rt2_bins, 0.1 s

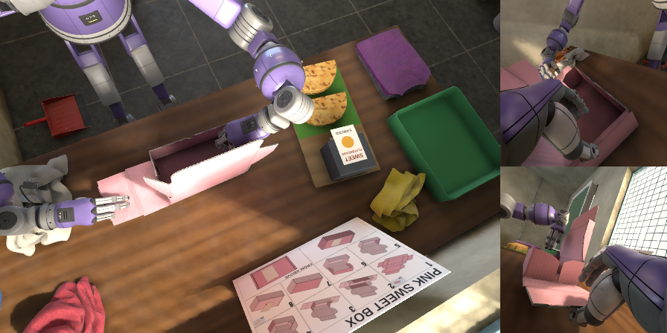R 536 -159 69, 8 70 -71, 45 61 65, 46, tips 15 16 124, 23 77 126, 7 77 125, -10 40 67. L 543 196 108, -1 -10 -99, 26 96 -10, 52, tips 15 -13 125, 24 -80 126, 6 -80 126, -10 -40 66. Base. Camera 776 39 843, -20 20 -96, 49 87 8

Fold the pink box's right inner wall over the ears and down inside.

0 128 128 128 128 128 128 134 128 128 128 128 128 128 128 128 128 128 128 128 127 119 129 131 128 140 101 128 129 128 128 127 128 128 127 128 128 128 128 128 128 128
